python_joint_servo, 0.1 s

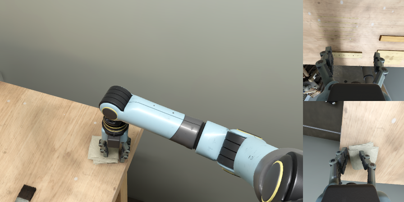R joints 10 39 82 40 -90 -110, 421 -501 891, 5 2 -100, 97 25 5, 35. L joints 52 0 60 0 -112 0, 614 241 1053, 0 0 -100, 0 -100 0, 104. Torso joints 582. Camera 171 81 1909, 16 -61 -78, -95 -30 4
right.servo_j([0.171, 0.684, 1.426, 0.699, -1.578, -1.913])
right.gripper.move(0.035)
left.servo_j([0.901, 0.000, 1.055, 0.000, -1.949, 0.000])
left.gripper.move(0.104)
torso.move(0.582)

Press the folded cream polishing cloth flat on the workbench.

right.servo_j([0.165, 0.684, 1.426, 0.700, -1.573, -1.918])
right.gripper.move(0.031)
